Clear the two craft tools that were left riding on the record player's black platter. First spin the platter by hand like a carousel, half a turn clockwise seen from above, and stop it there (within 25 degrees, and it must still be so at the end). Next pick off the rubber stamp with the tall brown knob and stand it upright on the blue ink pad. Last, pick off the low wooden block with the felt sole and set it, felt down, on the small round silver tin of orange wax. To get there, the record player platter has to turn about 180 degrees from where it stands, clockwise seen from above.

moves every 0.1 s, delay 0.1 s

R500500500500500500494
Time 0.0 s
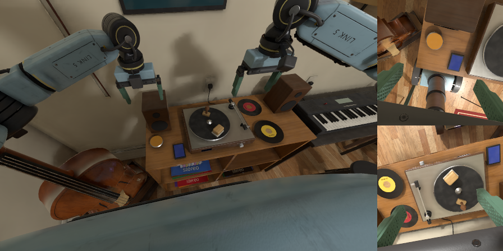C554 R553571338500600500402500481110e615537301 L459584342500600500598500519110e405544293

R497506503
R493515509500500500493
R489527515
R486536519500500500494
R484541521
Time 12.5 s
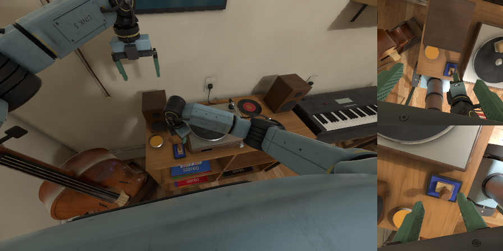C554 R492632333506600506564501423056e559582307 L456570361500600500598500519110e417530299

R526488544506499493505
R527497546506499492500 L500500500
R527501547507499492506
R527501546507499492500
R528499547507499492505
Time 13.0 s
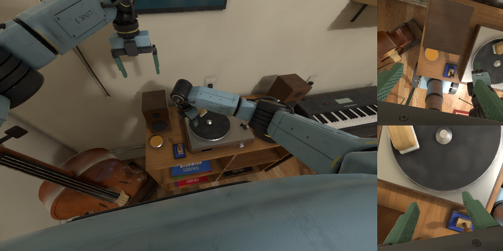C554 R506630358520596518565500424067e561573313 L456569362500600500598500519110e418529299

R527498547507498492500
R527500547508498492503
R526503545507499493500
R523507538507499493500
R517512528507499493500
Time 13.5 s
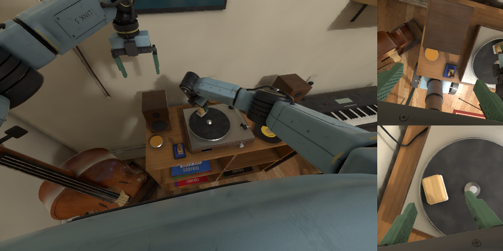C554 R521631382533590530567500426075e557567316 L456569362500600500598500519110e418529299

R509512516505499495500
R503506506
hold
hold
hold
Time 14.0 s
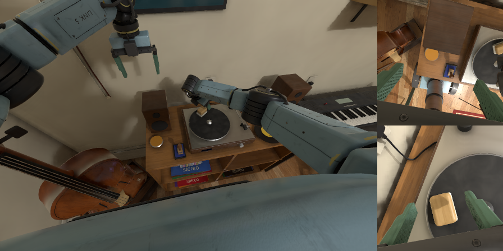C554 R523634386537587534567500426075e554568316 L456569362500600500598500519110e418529299

R498509499500499500500
R497517499500498500494
R497521498500497500500
R498521499500497500487
R499518499
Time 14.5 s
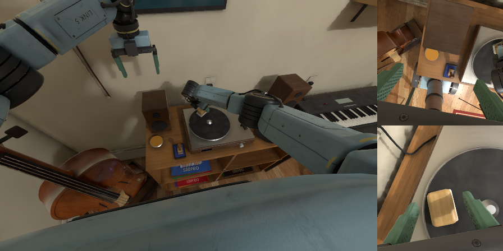C554 R522642386536587535570500429057e550570314 L456569362500600500598500519110e418529299

R499513499
R499508499
hold
hold
R500499501500500500468
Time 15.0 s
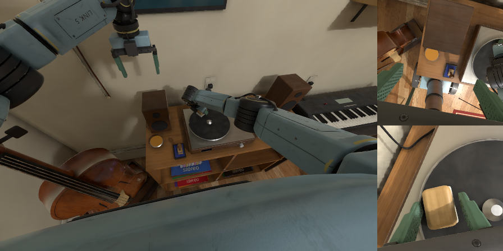C554 R522646385536587535570500429057e548572313 L456569362500600500598500519110e418529299

hold
hold
hold
hold
hold
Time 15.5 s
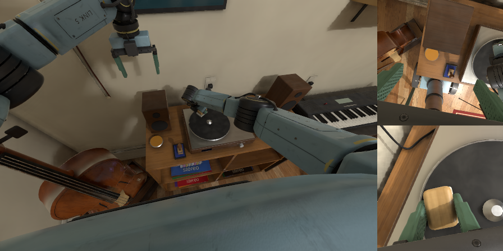C554 R522646386536587535570500429040e548572313 L456569362500600500598500519110e418529299

R498488498
R495476495500498500500
R487471485500494500500
R477474472500491500500
R470484464500489500500e514499501
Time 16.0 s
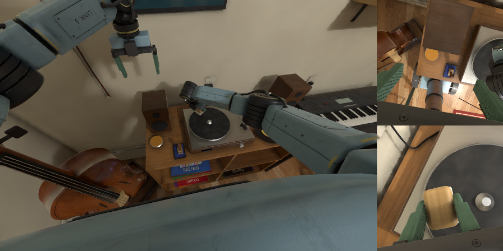C554 R516635379532587538576501435040e557570315 L456569362500600500598500519110e417529299

R467495461499488500500
R465498461499487500500
R464498462500486500500
R461499464500486500500e487497501
R458500467500486500500e480494502
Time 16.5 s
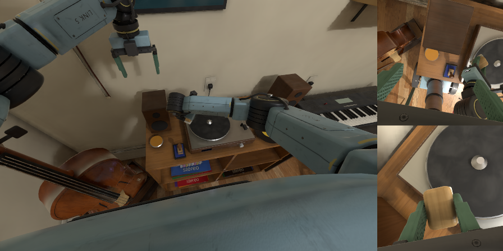C554 R497633359522587545590501456040e555571315 L456569362500600500598500519110e418529299

R456499472500486500500
R454500474499485500500
R451500479499485500500
R449500484500486500500
R449505487500487500500
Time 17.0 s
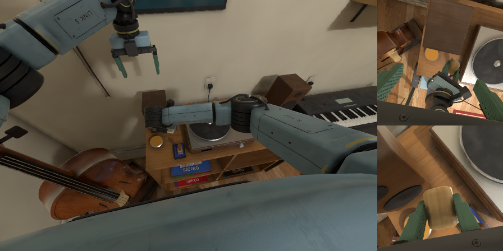C554 R471633346510587549598500481040e539570312 L456569362500600500598500519110e418529299

R451513488500487500500
R463526491500487501500
R477538494501487501500
R490544497500489501500e487510487
R496542499500492500500e489507488
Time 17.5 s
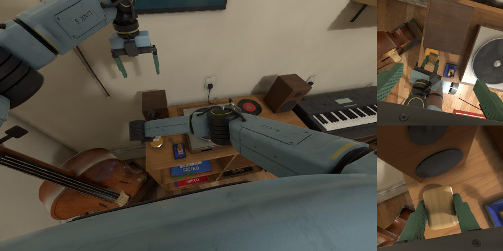C554 R454648342498587550600500504040e524574303 L456569362500600500598500519110e418529299

R500531501500495500500
R500519500
R500509500
hold
hold
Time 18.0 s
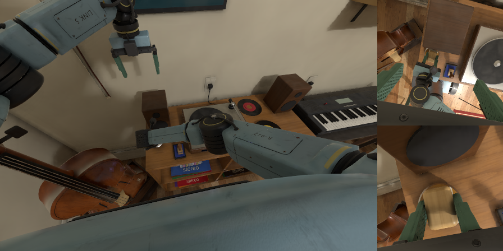C554 R454658342496587550600500509040e521577300 L456569362500600500598500519110e418529299

hold
R501499500500500500522
hold
R500500501
hold
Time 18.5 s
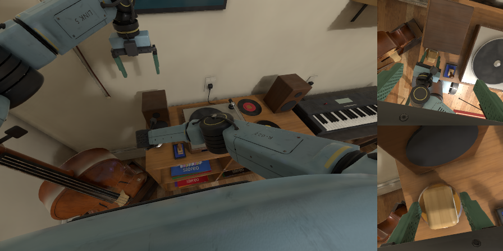C554 R454658342496587550600500509062e521577300 L456569362500600500598500519110e418529299

R500495500500500500507
R500485499
R500473500500501500506
R500462500
R499456500500500500505
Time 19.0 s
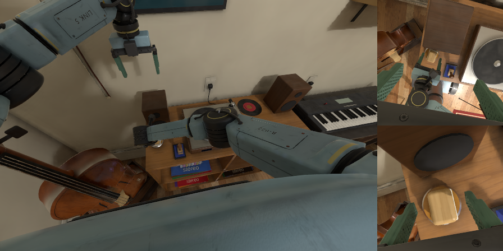C554 R454647342496587550600500508075e525572305 L456569362500600500598500519110e418529299

R499455500
R499460500
R500469501
R500480500
hold
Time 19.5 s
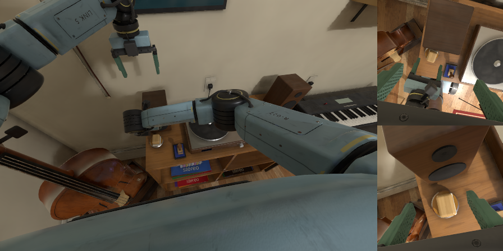C554 R453628342496587550600500508080e529564312 L456569362500600500598500519110e418529299

R500499500
hold
hold
hold
R500500500
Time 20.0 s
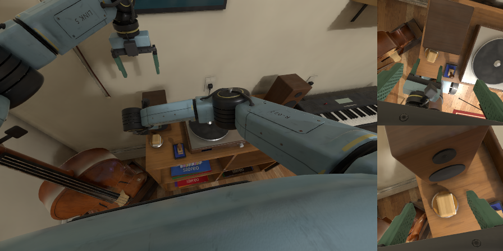C554 R453628342496587550600500508080e529564312 L456569362500600500598500519110e418529299

hold
hold
hold
hold
hold
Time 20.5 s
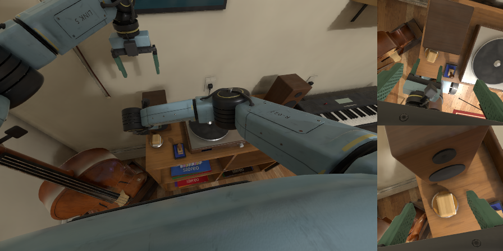C554 R453628342496587550600500508080e529564312 L456569362500600500598500519110e418529299

hold
hold
hold
hold
hold
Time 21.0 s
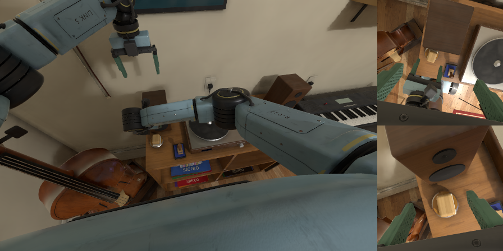C554 R453628342496587550600500508080e529564312 L456569362500600500598500519110e418529299

done
